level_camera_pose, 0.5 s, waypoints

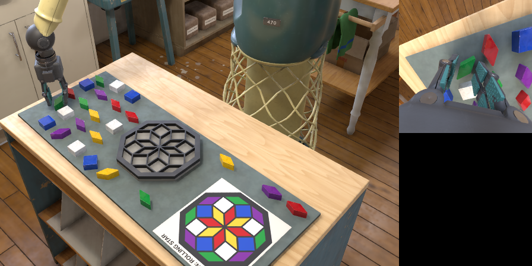R -499 940 1260, 1 100 0, 98 -1 18, 42. Base. Camera 987, -1 66 75, 100 1 0
R375735565501600500598499518042 B500500500

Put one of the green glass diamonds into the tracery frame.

R375736565501600500598499519020
